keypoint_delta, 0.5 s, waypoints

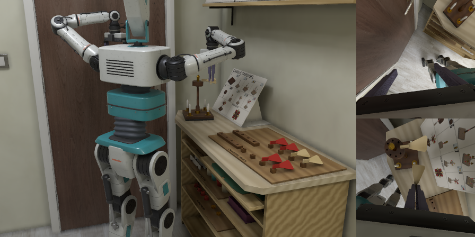R 182 382 2030, -2 100 -2, 98 2 -18, 5. L -360 294 2128, 0 100 0, 83 0 -56, 128. Base. Camera 1492, 0 29 96, 100 1 0

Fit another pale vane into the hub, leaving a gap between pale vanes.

R463472631511500498503499510 L500500500500500500500500500 B500500500
